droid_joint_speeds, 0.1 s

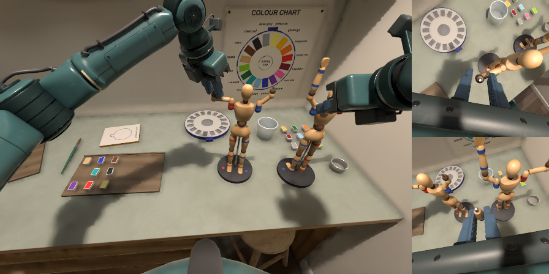R joints 91 71 -65 137 70 -86 61, 433 -249 347, 71 4 -70, 6 -100 0, 14. L joints 88 11 -65 74 75 -89 15, 571 -24 313, 30 -30 -91, -71 -71 0, 27. Torso joints 412. Base. Head 0 41. Camera 114 0 548, 75 0 -66, 0 -100 0

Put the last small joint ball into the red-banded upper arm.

[0.00, 0.00, 0.00, 0.01, 0.00, -0.01, 0.01, 1.00, 0.09, 0.09, 0.08, 0.15, 0.08, -0.15, 0.06, 0.75, 0.001, 0.000, 0.000, 0.00, 0.00, 0.00]
